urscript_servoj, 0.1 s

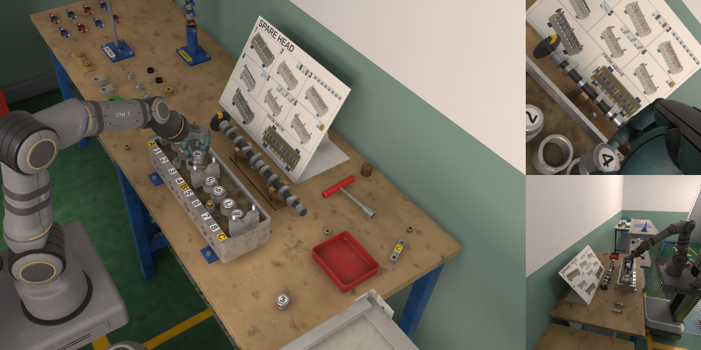R joints 16 5 38 116 -33 28 45, 481 134 154, 0 0 -100, 100 1 0, 15, tips 12 20 104, 13 57 105, 6 38 53. Torso joints 487. Base. Camera 67 -782 1101, 39 58 -72, 84 -54 2
servoj([0.2769, 0.0801, 0.6577, 2.0309, -0.5688, 0.4912, 0.7869])
rq_move(208)
set_thumb([0.012, 0.020, 0.104])
set_index([0.013, 0.057, 0.105])
set_middle([0.006, 0.038, 0.053])
set_torso([0.487])
set_base([0.000, 0.000, 0.0000])

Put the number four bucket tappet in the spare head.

servoj([0.2640, 0.1185, 0.6239, 2.0701, -0.6688, 0.4302, 0.8659])
rq_move(254)
set_thumb([0.014, 0.038, 0.100])
set_index([0.015, 0.040, 0.100])
set_middle([0.006, 0.037, 0.053])
set_base([0.000, 0.000, 0.0001])
